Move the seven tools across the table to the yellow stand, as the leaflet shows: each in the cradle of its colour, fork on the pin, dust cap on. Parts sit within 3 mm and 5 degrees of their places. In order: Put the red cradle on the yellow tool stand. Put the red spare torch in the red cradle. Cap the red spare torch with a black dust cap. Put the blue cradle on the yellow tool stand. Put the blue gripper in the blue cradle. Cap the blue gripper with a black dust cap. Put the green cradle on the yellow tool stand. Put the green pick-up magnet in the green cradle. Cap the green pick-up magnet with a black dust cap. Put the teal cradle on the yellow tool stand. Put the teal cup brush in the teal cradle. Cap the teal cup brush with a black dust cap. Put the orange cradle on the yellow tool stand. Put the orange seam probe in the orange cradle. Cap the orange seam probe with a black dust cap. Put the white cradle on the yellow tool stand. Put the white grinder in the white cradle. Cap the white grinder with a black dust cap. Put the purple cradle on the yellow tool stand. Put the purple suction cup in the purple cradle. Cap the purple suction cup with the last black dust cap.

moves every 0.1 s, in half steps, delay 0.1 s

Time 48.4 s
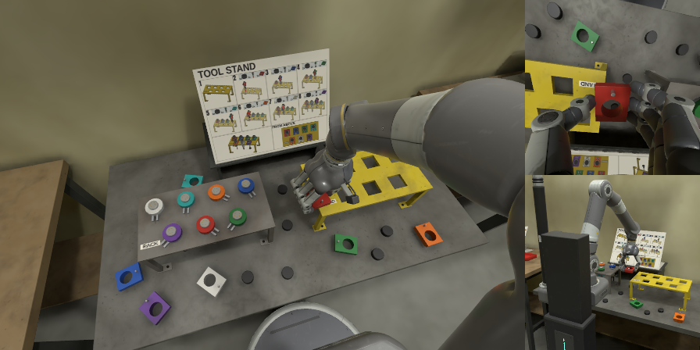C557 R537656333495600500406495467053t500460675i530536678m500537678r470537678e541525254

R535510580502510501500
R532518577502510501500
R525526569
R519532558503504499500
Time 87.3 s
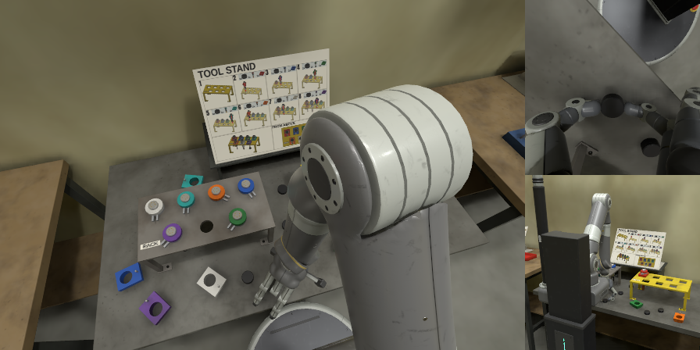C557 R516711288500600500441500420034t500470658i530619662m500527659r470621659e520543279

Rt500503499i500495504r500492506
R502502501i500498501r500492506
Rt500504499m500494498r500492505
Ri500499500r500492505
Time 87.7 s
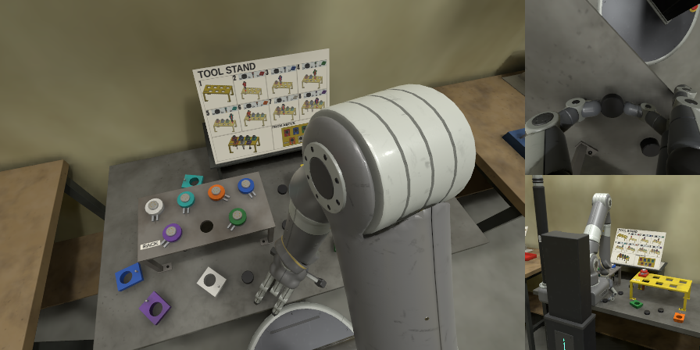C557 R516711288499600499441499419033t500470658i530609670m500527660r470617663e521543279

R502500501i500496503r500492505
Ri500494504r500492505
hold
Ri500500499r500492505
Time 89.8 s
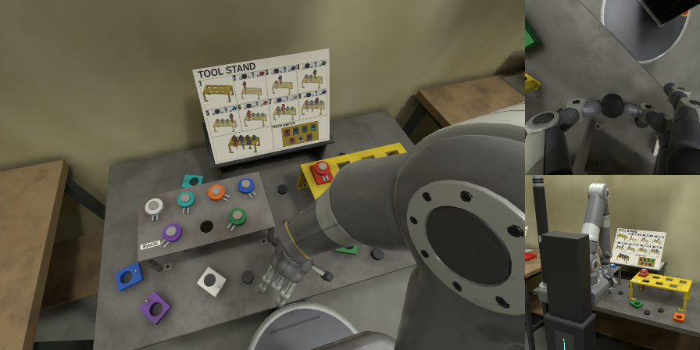C557 R517690289500600500440500420032t500471658i530594676m500526660r470595676e532528258

R514420532
R519426541
R524432552500502500500
R527438558500506500500
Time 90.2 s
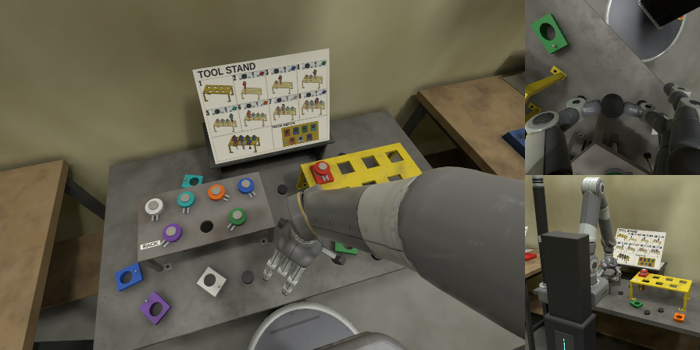C557 R521672296500600500440500420032t500471658i530594676m500526660r470595676e540521242

R529442560498510499500
R530442563499510497500
R531446565501510498500
R531452570501510498500
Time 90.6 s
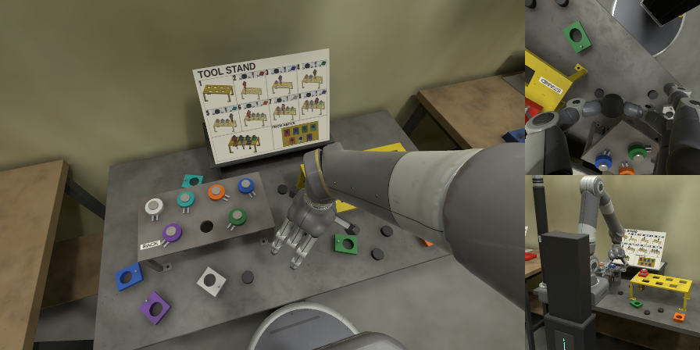C557 R527658309500600500436500423032t500471658i530594676m500526660r470595676e542521238

R530464576500510500500
R529480580500510500500
R527490584501510498500
R526496587501510498500
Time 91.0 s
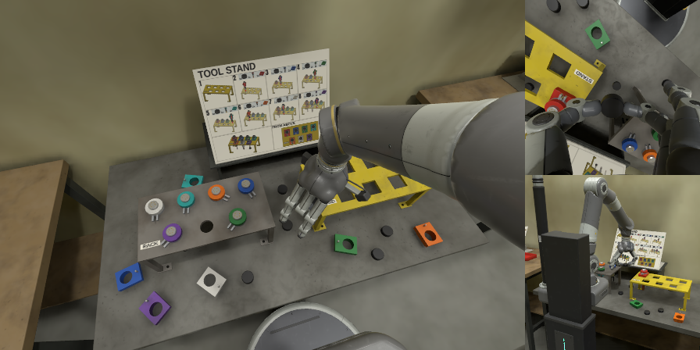C557 R533650325500600500430499429032t500471658i530594676m500526660r470595676e543522246

R526500585501510498500e498524566
R529500584501510498500
R530506583503510499500
R531520579503508499500
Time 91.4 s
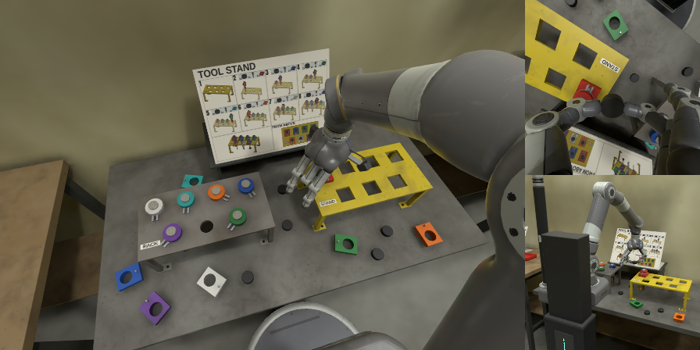C557 R540649345501600499424500434032t500471658i530594676m500526660r470595676e543528261

R528534566502506501500
R522544549
R515542530
R509534519503500499500
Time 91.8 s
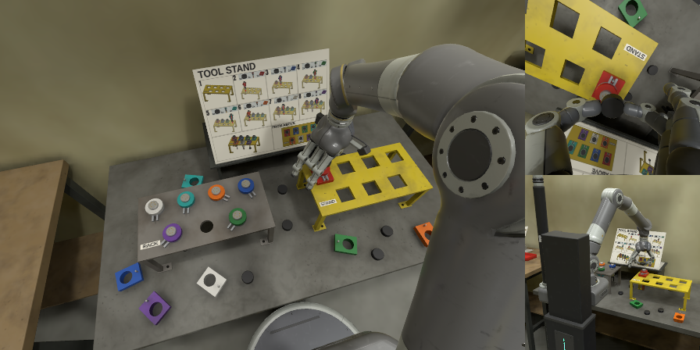C557 R546656359500600499421500438032t500471658i530594676m500526660r470595676e545536275

R506522511
hold
hold
hold
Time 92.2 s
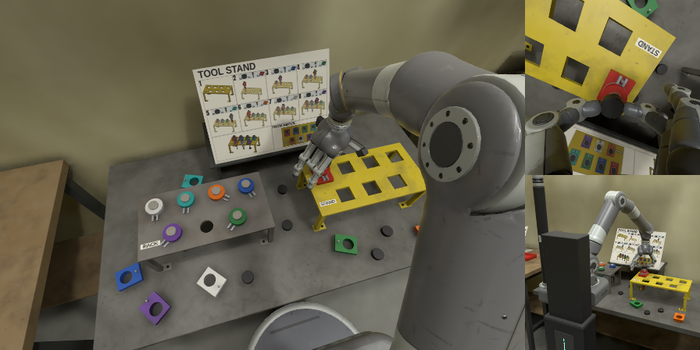C557 R547661363501600499421500438032t500471658i530594676m500526660r470595676e546539279

hold
R500502500
R498504499
R496504498499500502500
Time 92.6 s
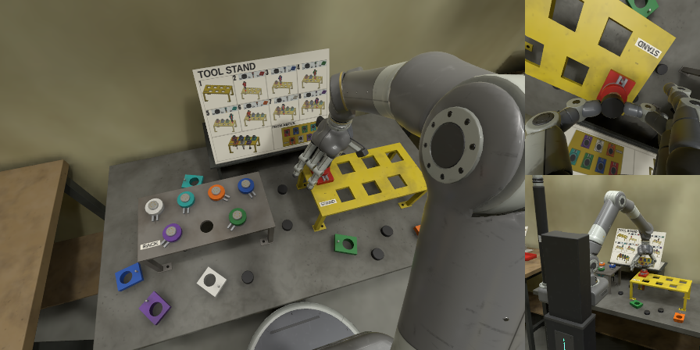C557 R547661362501600500421501438032t500471658i530594676m500526660r470595676e545539279

R496506500498500504500
R498506499498500504500
R498506499498500504500
R496504498
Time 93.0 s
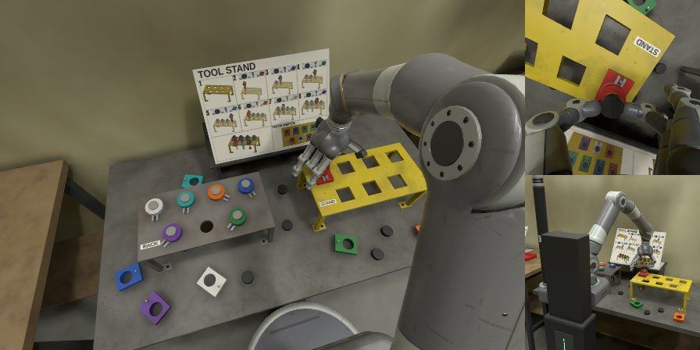C557 R546663362499600499421498438032t500471658i530594676m500526660r470595676e546539280

hold
hold
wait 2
R500502500
R502506501
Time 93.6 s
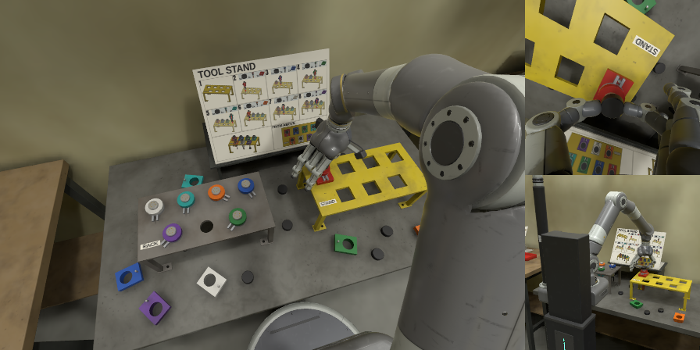C557 R546663362498600499421497438032t500471658i530594676m500526660r470595676e546540280

R500506500
R500504500
R498504499
R500506500
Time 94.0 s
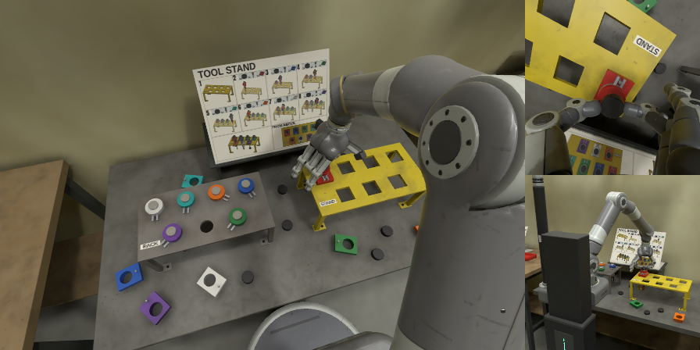C557 R546664362498600499421497438032t500471658i530594676m500526660r470595676e547540280

R500506500
R500506500
R500508500
R499508502
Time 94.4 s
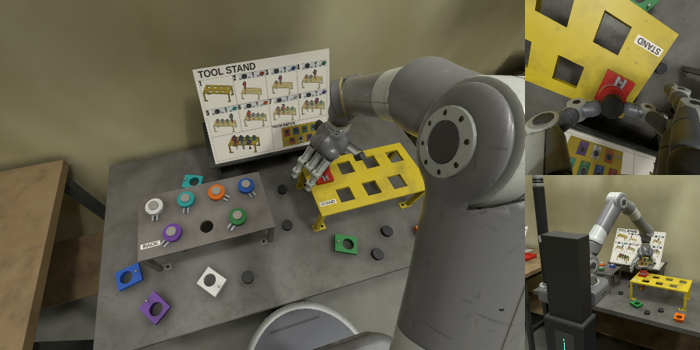C557 R546665362498600499421498438032t500471657i530594676m500527660r470595676e547541281

R500508500
R498506499
R498506499
R500506500
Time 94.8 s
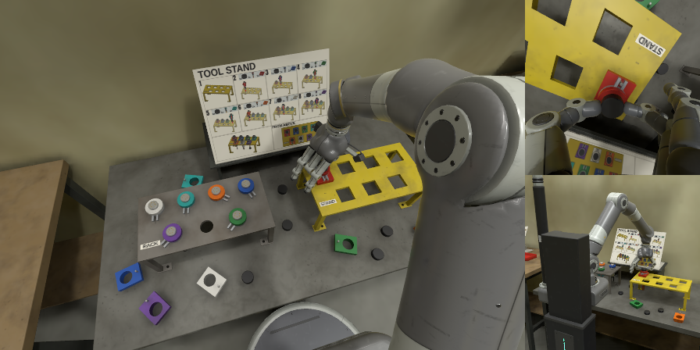C557 R546667362498600499421498438032t500471657i530594676m500526660r470595676e547541282

R500500500
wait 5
Rt500505498m500493498
Rt500502499m500497499
Rt500499500m500501500
Rt500498500m500502500
Rt500497500m500503500
Rt500496501m500504500
Rt500494500i500512494m500506500r500512493
